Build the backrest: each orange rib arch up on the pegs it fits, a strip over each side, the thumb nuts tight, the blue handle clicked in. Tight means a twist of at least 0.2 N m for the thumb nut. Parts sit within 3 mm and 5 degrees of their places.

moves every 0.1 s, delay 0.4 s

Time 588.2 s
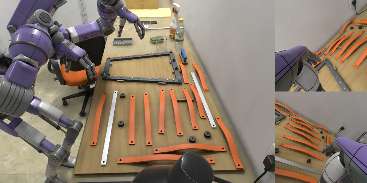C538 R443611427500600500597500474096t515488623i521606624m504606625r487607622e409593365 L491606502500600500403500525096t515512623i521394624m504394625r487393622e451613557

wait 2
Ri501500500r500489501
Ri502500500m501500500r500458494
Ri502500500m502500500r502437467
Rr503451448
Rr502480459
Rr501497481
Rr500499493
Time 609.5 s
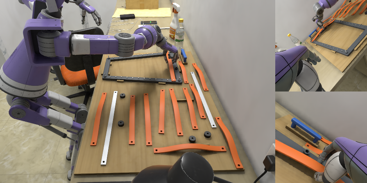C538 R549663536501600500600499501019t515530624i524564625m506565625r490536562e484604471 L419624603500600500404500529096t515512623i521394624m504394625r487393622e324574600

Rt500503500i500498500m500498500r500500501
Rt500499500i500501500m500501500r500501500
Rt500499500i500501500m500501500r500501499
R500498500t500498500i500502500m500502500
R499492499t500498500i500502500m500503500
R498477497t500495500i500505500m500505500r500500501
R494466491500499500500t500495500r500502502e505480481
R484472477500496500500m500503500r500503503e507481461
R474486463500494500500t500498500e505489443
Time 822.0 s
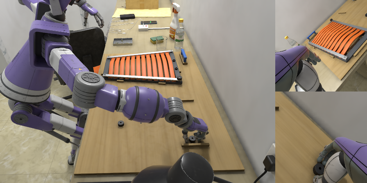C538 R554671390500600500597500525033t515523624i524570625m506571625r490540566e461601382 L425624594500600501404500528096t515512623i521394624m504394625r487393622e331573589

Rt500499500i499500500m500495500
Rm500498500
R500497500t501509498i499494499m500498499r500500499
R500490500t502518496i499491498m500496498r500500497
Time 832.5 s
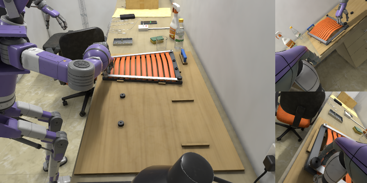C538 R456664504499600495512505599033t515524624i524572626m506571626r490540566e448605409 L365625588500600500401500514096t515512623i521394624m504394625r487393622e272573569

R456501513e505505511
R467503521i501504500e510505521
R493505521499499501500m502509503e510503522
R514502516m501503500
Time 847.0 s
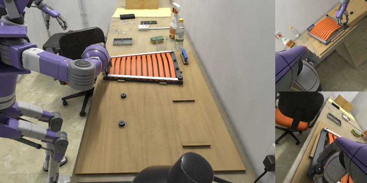C538 R452664508500600500512500599029t515525624i524569626m506569626r490540566e449605410 L365624588500600501401500514096t515512623i521394624m504394625r487393622e272573569

Rt500499500i500498500m500494500
Rt500502500i499496499m500498499
Rt501515496i498491497m500494496r500500498
R500501499499501500500t503526491i498486495m499489494r500500497
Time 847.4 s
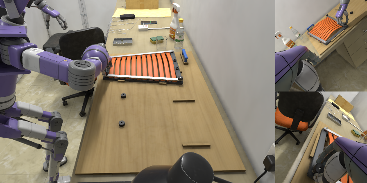C538 R452664508500600500513500599022t515527624i524564626m506564626r490540566e449605410 L365624588500600500401500514096t515512623i521394624m504394625r487393622e272573569

R500500499t503530488i497484494m499486493r500500497
R500500499500507500500i497483494r500500497
R500500500500516500500i497482494m500486494r500500497
R500500500500523500500t505529489r500500497
R500500500500524500500r500501497e500506504
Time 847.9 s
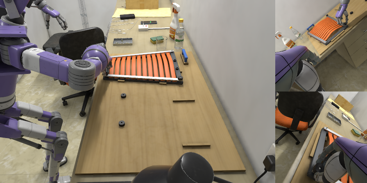C538 R452664508500600500513500599017t515530624i524563626m506562625r490540564e449605410 L365624588500600500401500514096t515512623i521394624m504394625r487393622e272573569

R500500499500525500500
R501500499500525500500t511529488i497485494m498484492r500501498
R501500499499525500500
R502500498499525500500t515529488m498482492r500501498e504506514
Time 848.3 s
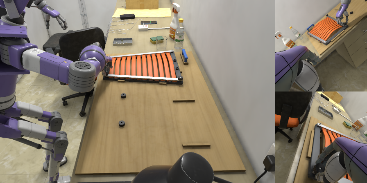C538 R452664508500600500535500594016t511530624i525561626m507562625r490540560e449606411 L365624588500600500401500514096t515512623i521394624m504394625r487393622e272573569

R501500498499525500500
R501500498500524500500t517529488m499483492r500501499
R500500499500518500500
Rt518529488i494485494r500501499
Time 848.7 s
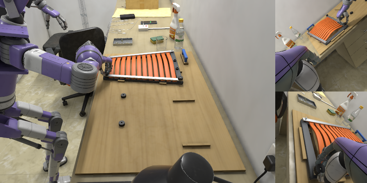C538 R451664508500600500565500576015t507531623i526559625m506563625r490541557e449610414 L365625588500600500401500514096t515512623i521394624m504394625r487393622e272572569

hold
R501500500499501500500t519529488i494484493
hold
Rt514526491i496484494m500486494
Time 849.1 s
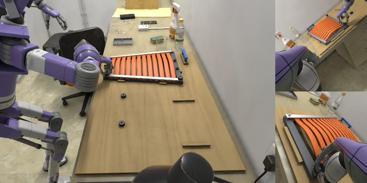C538 R452664508500600501583499555014t507532623i527560625m506562625r490543556e450613419 L365624588500600500401500514096t515512623i521394624m504394625r487393622e272573569

Rt509513497i498493498m500493498
Rt499500500i501500500m500501500
Rt500499500i500501500
R500500499t501499500i500502500m500502500
Rt501498500i499502500m500502500
Rt501497500i499503500m500504500
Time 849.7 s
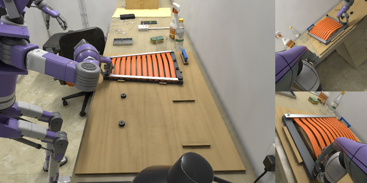C538 R452664508500600500584500555016t508531623i525561626m505562625r490543555e450613420 L365625588500600500401500514096t515512623i521394624m504394625r487393622e272573569

R500500500t504495500i499506499m500505500r500498504
Rt505497501i499505499m501503500r500497506
Rt505498501i499502500r500497507
Rt504500501r500499506
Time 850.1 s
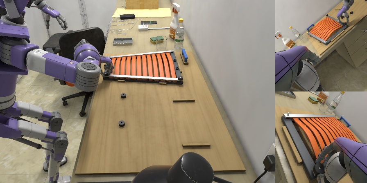C538 R452664508500600500584500554021t507529623i526565626m505564625r490543555e450613420 L365625588500600500401500514096t515512623i521394624m504394625r487393622e272573569

Rr500500504
Rr500501503
hold
Rr500500501
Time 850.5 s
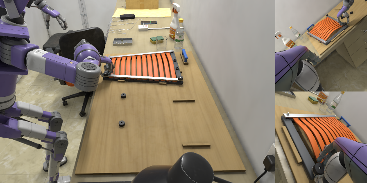C538 R452664508500600500584500554030t512524624i524570625m506568625r490540561e450613420 L365624588500600500401500514096t515512623i521394624m504394625r487393622e272573569

hold
R500500501500499500500
R499499502500498500500
R499499501500488500500
R500499501500475500500
R501500499500466500500e496485476
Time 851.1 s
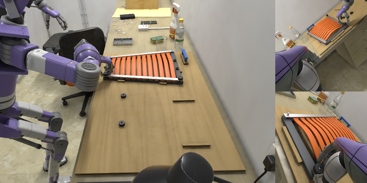C538 R452664508500600500584500554029t514525625i524569626m506568625r490540566e451613420 L365624588500600500401500514096t515512623i521394624m504394625r487393622e272573569

R501500499500461500500
R500500499500461500500
R500500500501462501500
R501499500501472501500
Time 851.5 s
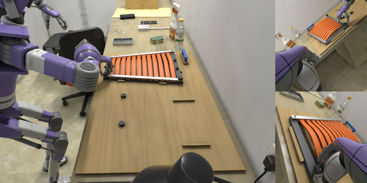C538 R451664508500600500573500568029t515525625i524569626m506568625r490540566e450612417 L365625588500600500401500514096t515512623i521394624m504394625r487393622e272573569

R502499500501486500500
hold
hold
Rt500502500i500498500m500499500
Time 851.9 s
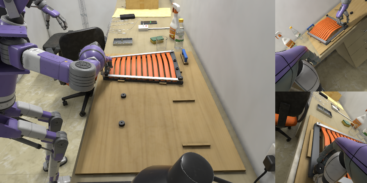C538 R451664508500600499528501596029t515525625i524569626m506568625r490540566e449605411 L365625588500600500401500514096t515512623i521394624m504394625r487393622e272573569

R500501499t500506500i500494500m500495500
Rm500495500
Rt500506500i500494500m500495500
R500500500500501500500t501502499i500498499m500499499
Rt502514495i499492497m500494497r500500498
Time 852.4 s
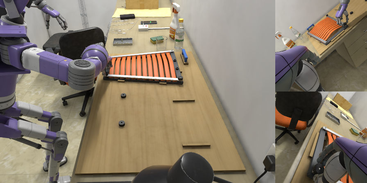C538 R452664508500600500516500599028t515525625i524569626m506568625r490540566e449604410 L365624588500600500401500514096t515512623i521394624m504394625r487393622e272573569

Rt503527489i497486495m499488494r500500497
R500500500500502500500t504534485i497482494m499484493r500500497
R500500500500509500500r500500497
R500500501500517500500r500500497e501501502
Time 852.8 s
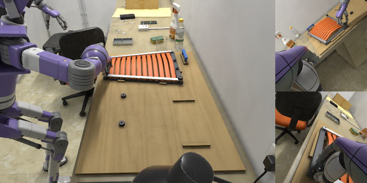C538 R452664508500600500516500599021t515529625i524565626m506564626r490540566e449604410 L365625588500600500401500514096t515512623i521394624m504394625r487393622e272573569

R500500501500521500500r500500497
R501499500500523500500t507532486r500500497
R501500500500522500500
R501500500500522500500t511532486i496484494m499484493r500501497
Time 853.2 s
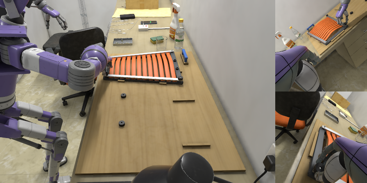C538 R452664508500600500522500598017t514531624i525563625m506563625r490540563e449605410 L365624588500600500401500514096t515512623i521394624m504394625r487393622e272573569

R501500500500522500500
R502500499499523500500t514532486
R502500499499523500500t516532486r500501499
R501499499499522500500
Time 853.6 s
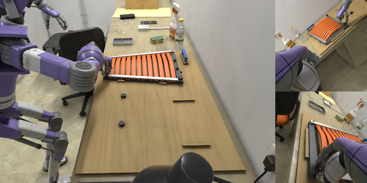C538 R451664508500600500547500588016t510532623i525562625m506563625r490540559e449607412 L365624588500600500401500514096t515512623i521394624m504394625r487393622e272573569

R500499499500514500500t519532485m500484492r500502499
hold
Rt521531486i496484494m500485493
hold
